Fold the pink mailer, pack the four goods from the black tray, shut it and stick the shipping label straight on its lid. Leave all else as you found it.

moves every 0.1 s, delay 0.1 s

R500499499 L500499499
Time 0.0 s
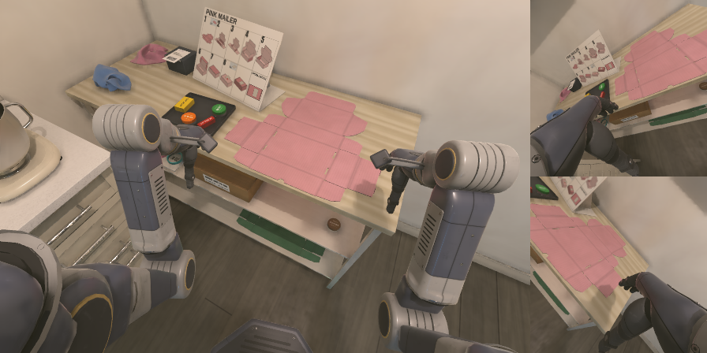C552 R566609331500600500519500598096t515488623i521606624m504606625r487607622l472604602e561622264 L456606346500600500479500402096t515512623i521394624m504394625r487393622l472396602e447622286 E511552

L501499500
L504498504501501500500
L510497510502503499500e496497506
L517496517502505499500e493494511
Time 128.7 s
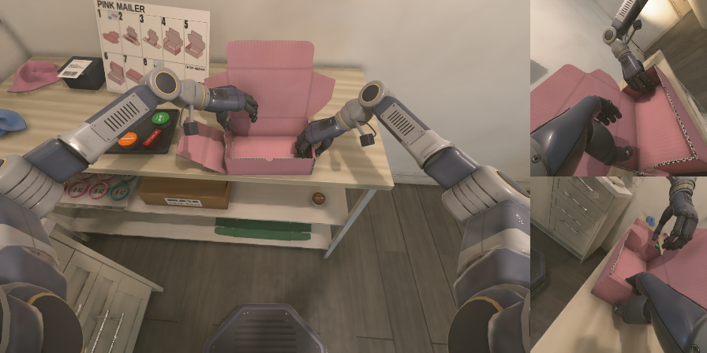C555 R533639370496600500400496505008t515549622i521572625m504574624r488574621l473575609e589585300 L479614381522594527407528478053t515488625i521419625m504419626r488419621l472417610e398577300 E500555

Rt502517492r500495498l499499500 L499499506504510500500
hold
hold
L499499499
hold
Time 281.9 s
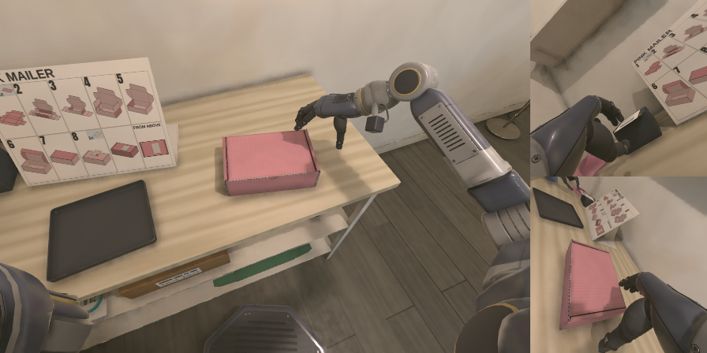C555 R535609362488599507414486549096t515488623i521605624m504606626r488607622l472604603e602586285 L312624324475557578517582445033t515477624i523429625m506429625r490460566l479461559e402614262 E504555

E601488
E590490
E561493
hold
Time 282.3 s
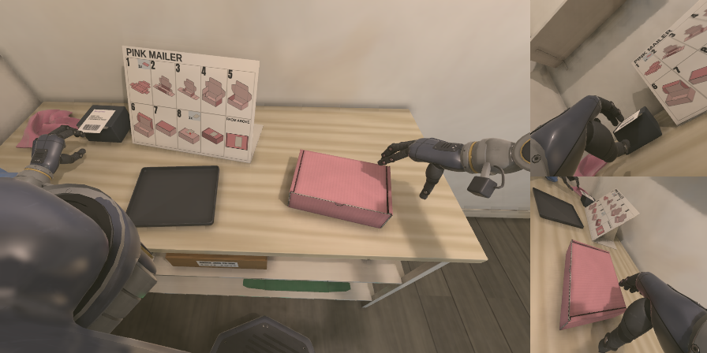C552 R582609335492599511440486579096t515488623i521605624m504606626r488607622l472604603e614586238 L362625388507557582494582443033t515477624i523429625m506429625r490460566l479461559e421614295 E527552

hold
hold
hold
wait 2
Rt500506502i500498501m500497500r500497500l500498501 L499500505
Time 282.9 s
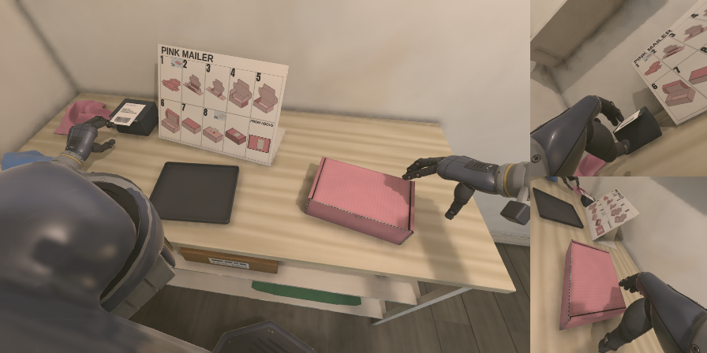C552 R589610329493599512446486583096t515488623i521605624m504606626r488607622l472604603e614587229 L374625397513557581490582444033t515477624i523429625m506429625r490460566l479461559e425615300 E531552

Rt500510502i500495501m500495500r500495500l500496502 L499501512500501500500
Rt500509501l500496502 L500501516
Rt500505500i500494500m500496500r500497499l500495502 L502501516
Rt500503500i500495500m500495500r500497499l500495502 L503500516
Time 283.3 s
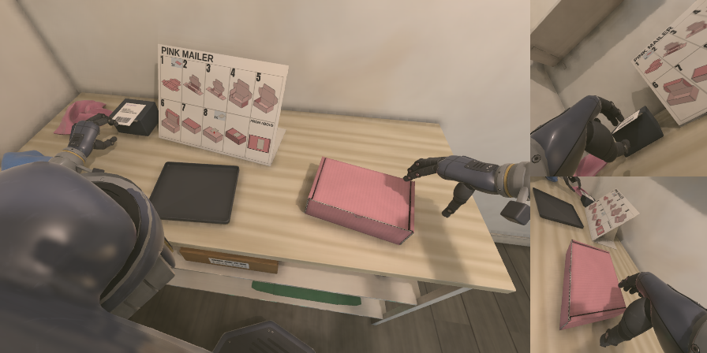C552 R589610329493599512446486583090t515497625i521601625m504602625r488602622l473598606e614587230 L373626402514557581489582444033t515477624i523429625m506429625r490460566l479461559e423612304 E531552

Rt500504500i500495500r500496500l500495502 L503499517
Ri500495500m500495500r500495500l499494501 L504499517
Rt500504500i500495500m500495500r500494500l499495501 L503499515
Rt500504500i500495500m500495500l499497500 L502499509
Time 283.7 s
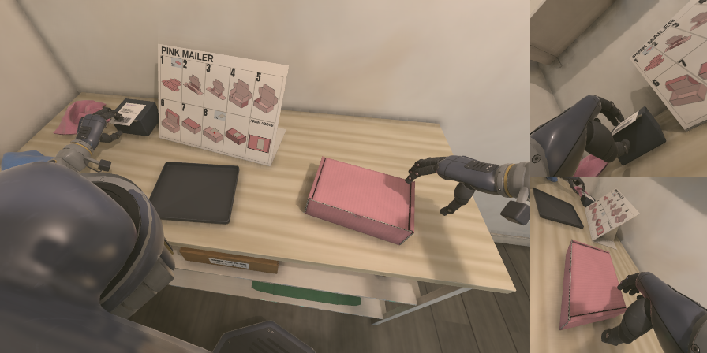C552 R589610329493599512446486583078t515501625i521594625m504596625r488597622l473587610e614587229 L375626410514557581489582444033t515477624i523429625m506429625r490460566l479461559e421607309 E531552

Rt500504500i500495500m500495500r500495500l499501499
Ri500495500m500495500r500494500l499503498 L500499499
Rt500503500i500495500m500495500l499504498
Rt500504500i500495500m500495500r499495500l499506498
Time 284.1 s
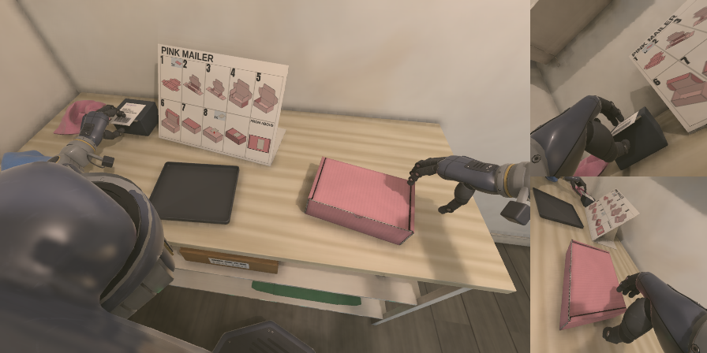C552 R589610329493599512446486583069t515505625i521588625m504591625r488591621l473582611e614587229 L375626412514557581489582444033t515477624i523429625m506429625r490460566l479461559e421606310 E531552

Ri500495500m500495500r499495500l499508498 Lt500499500m500501500
Rt500504500i500495500m500495500r500495500 Lt500495500i500504500m500505500
Rt500504500i500495500m500495500r500495500
Rt500504500i500495500m500495500r500495500 Lm500505500
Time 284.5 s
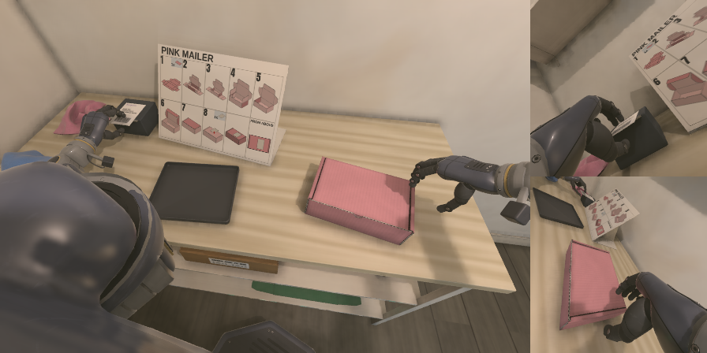C552 R589610329493599512446486583060t515509625i521582625m504585625r487585621l472588610e614587229 L375626412514557581489582444031t515476624i523429625m506430626r490460566l479461559e420606310 E531552

Rt500504500i500495500m500495500r500495500 Lt500496500i500504500m500505500
Rt500504500i500495500m500495500r500495500 Lm500505500
Rt500504500i500495500m500495500r500495500 Lt500496500i500504500m500506499
Rt500504500i500495500m500495500r500495500 Lt500496500i500504500m500506499
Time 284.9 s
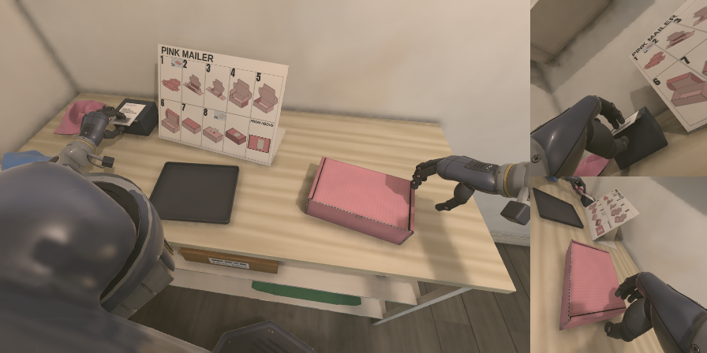C552 R589610329493599512446486583049t515513625i521576625m504579626r487579621l472590609e614587229 L375626412514557581489582444020t515471624i523435625m506437626r490460566l479461559e420606310 E531552

Rt500504500i500495500m500495500r500495500 Lt500496500i500504500m500505500
Rt500504500i500495500m500495500r500495500 Lt500496500i500504500m500499500
Rt500504500i500495500m500495500r500495500 Lt500496500i500504500m500499500
Rt500505500i500495500m500495500r500495500 Lt500496500i500504500
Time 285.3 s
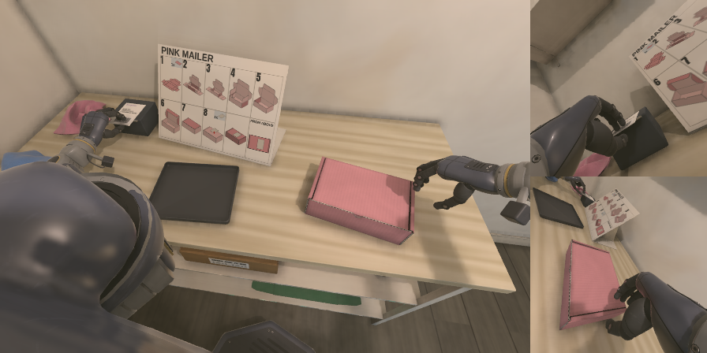C552 R589610329493599512446486583038t515518625i521570625m504573625r487573621l472590609e613587229 L375626412514557581489582444011t515466624i523439625m506440626r490460566l479461559e420606310 E531552

Rt500505500i501495500m500495500r500495500 Lt500496500i501500500
Rt500505500i501495500m500495500r500495500 Lt500496500i500499500
Rt500505500i500495500m500495500r500495500 Lt500496500
Rt500505500i500495500m500495500r500495500 Lt500496500
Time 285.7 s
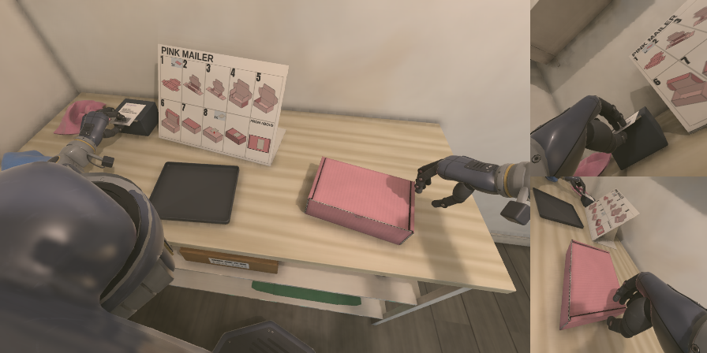C552 R589610329493599512446486583027t515523625i521564625m504567626r487567621l472590609e614587229 L375626412514557581489582444007t515462624i524440625m506439626r490460566l479461559e420606310 E531552

Rt500505500i500495500m500494500r500495500 Lt500499500i500501500m500501500
Rt500505500i500495500m500494500r500495500 Lt501487495i499507498m500507497r500500499l500500499
Rt500505500i500495500m500494500r500495500 Lt503476488i498513495m499513494r500500497l501500497
Rt499505500i500494500m500494500r500495500 Lt504471485i497516494m499516492
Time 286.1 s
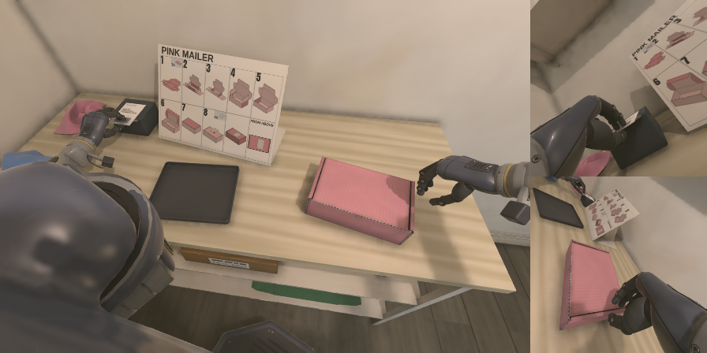C552 R589610329493599512446486583015t516529625i521558626m504560626r488561621l472590609e614587230 L375626412514557581489582444004t515459624i524440625m506439626r490460566l479461559e420606310 E531552

Rt499505500i500494500m500494500r500495500 Lt503477488r500500497
Rt500505500m500494500r500495500 Li497516493m499516492r500500497l501500497
Rt500505500r500495500 Lt504478488i498517493m499516492
Rt500506499r500496500 Lr500500497
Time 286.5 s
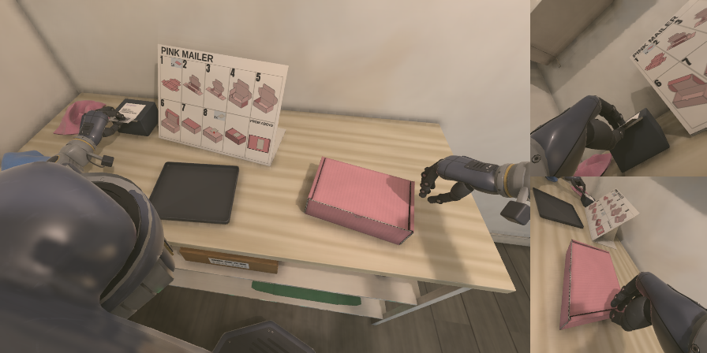C552 R589610329492599512446486583002t515535625i521552626m504553626r488555622l472590609e613587230 L375625412514557581489582444000t515453622i523441625m506441625r490460562l479461556e420606310 E531552

Rt500505500 L500503498r500500497l500500498
Rt500505500
Rt500504499i500497499m500499499 Lr500499498l500499498
Rt501511496i499493497m500497498l501500500 L501503498
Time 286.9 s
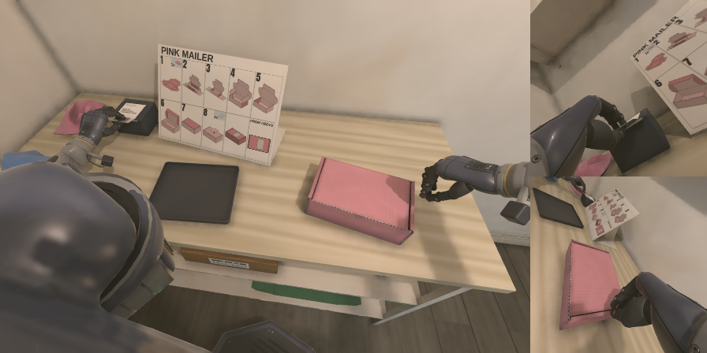C552 R589610329493599512446486583000t515540625i521551626m504550626r488551622l472590609e613587229 L375625412514556581489583444000t516453622i525442625m505441625r491460559l479461553e420606310 E531552

Rt502518492i499489495m500495497 L501502498
Rt503524489i498486494m501494497l501499500 L501497500t503478488r499499499l500499499
Rt504525487i498485493m501494497 L501490503
L502483506498500501500e498499500
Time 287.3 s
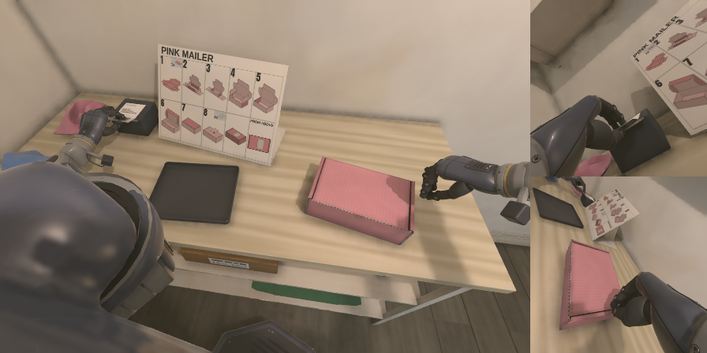C552 R589610329493599512446486583000t514544623i521551625m504549625r488551622l472590609e614587229 L375625413514557581490582444000t516453622i525443625m505442625r490459558l479460552e421606310 E531552

Rl500498500 L502477510497500501500r500499499l500499499
L502473511496500501500
Rt503519490i495489494 L503471513495500501500
Ri494489495l500498500 L504470513494500501500
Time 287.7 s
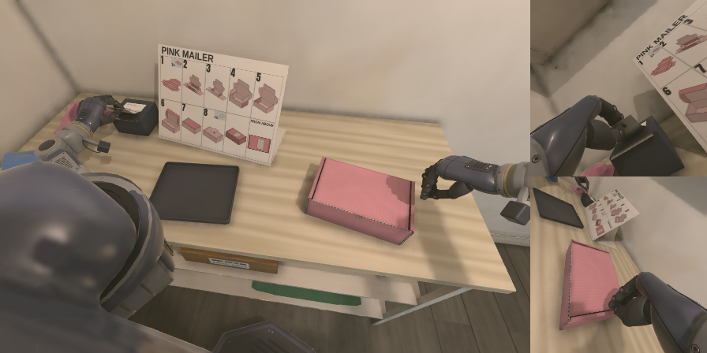C552 R589610329493599512446486583000t515548621i525547624m505550625r488551622l472587609e614587229 L376616417513561578489580440000t516452621i525443625m505443624r490458556l478458551e420604311 E531552

Rm500493496 L504468513494500501500
L503465511494500501500
Ri501486494l500499500 L502463509495500501500
Ri502487494l500499500 L501472505496500501500t503480489r500499499
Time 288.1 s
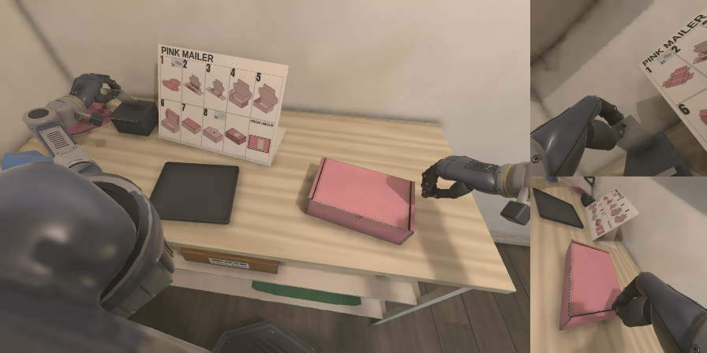C552 R589610329493599512446486583000t510548621i517548625m503552626r488551622l472585609e614587229 L377603423513568572487573433000t516452621i525443625m505443624r490458556l478458551e417599314 E531552

Rl500499500 L501487501
Rl500499500 Lt502480490i496516493
Rl500499500
Ri497490495l500499500
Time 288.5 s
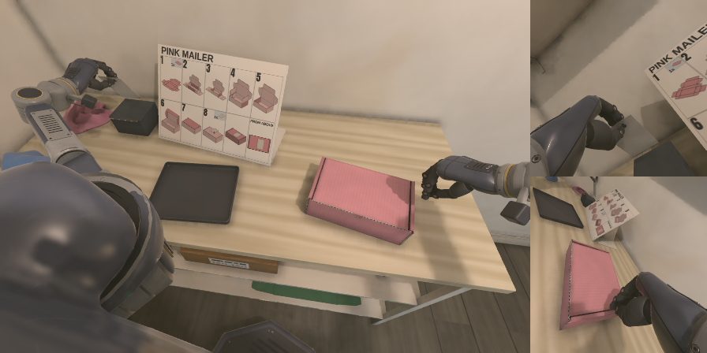C552 R589610329493599512446486583000t513549621i522546624m504551625r488551622l472584609e614587229 L377596424512571570487571430000t516452621i525443625m505443624r490457556l478458551e415596316 E531552

Rl500499500 L505498486
Rl500499500 L514497465499501500500
Rl500499500 L520499452498501500500
Rl500499500 L523500450498501500500
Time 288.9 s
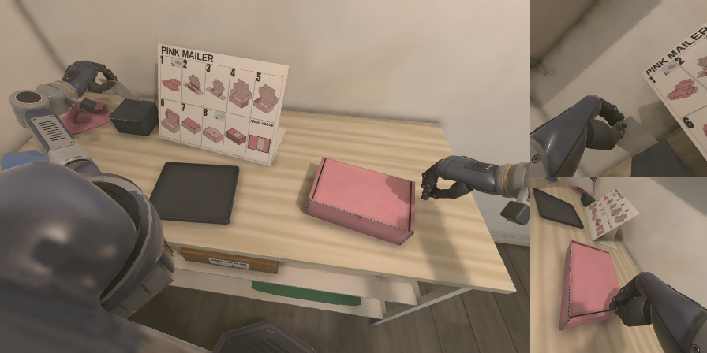C552 R589610328493599512446486583000t513550621i523546624m504551625r488551622l472582609e614587229 L380596418512571569486570430000t515452622i525444624m505443625r490457556l478458551e418602311 E531552

Rl500499500 L528501454497502500500
Rl500499500 L535502461496503501500
Rl500499500 L542503469494503501500e518520478
Rl500499500 L547504474493503501500e518518480
